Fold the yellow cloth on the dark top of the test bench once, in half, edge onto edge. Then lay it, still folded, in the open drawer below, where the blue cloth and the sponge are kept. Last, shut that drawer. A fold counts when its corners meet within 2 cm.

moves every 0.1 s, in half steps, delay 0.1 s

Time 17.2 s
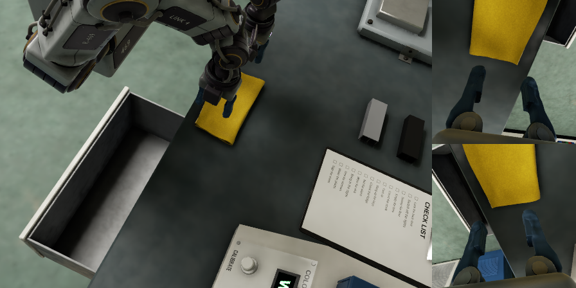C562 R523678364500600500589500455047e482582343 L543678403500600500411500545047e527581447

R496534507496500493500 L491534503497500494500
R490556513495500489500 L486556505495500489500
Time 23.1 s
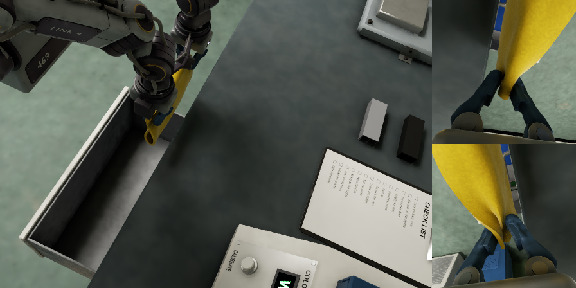C562 R489673350500600500591500458006e442582331 L505673386500600500409500542006e486580433

B470472500
B479479500
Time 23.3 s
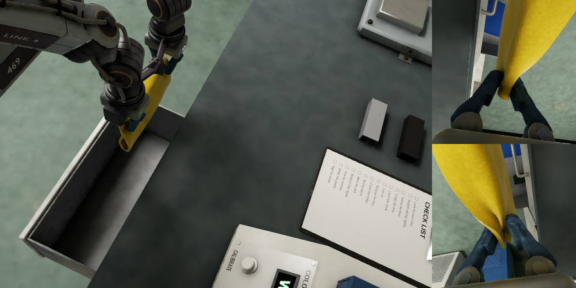C562 R477673346500600500591500458006e430582327 L494673382500600500409500542006e475580430

B488488500
hold
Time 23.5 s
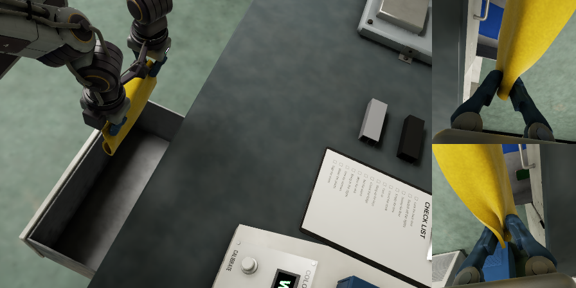C562 R471673344500600500591500458006e424582324 L487673380500600500409500542006e468580427

hold
hold
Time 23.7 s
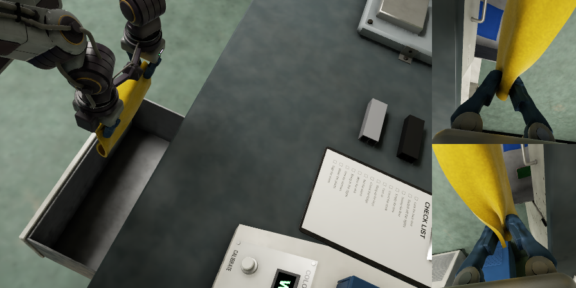C562 R469673343500600500591500458006e422582324 L485673379500600500409500542006e466580427

hold
hold
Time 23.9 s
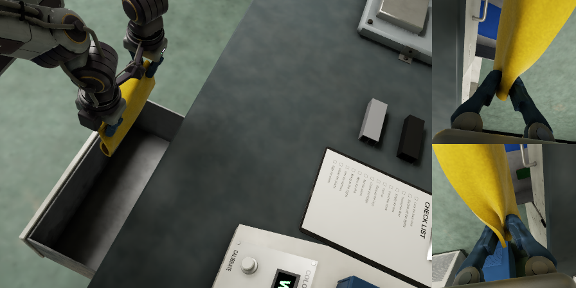C562 R470673344500600500591500458006e423582324 L487673380500600500409500542006e467580427

hold
hold
